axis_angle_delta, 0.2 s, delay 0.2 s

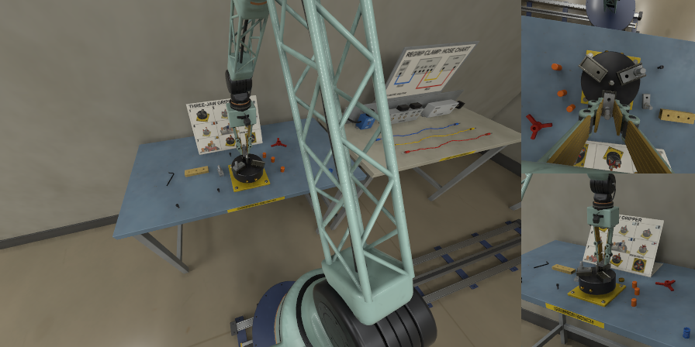R 765 89 148, 0 0 -100, -1 100 0, 25. Camera 56 190 745, 65 -17 -74, -26 -97 0

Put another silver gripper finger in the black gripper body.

position: 0.1 0.0 -0.8; gripper: 0.0
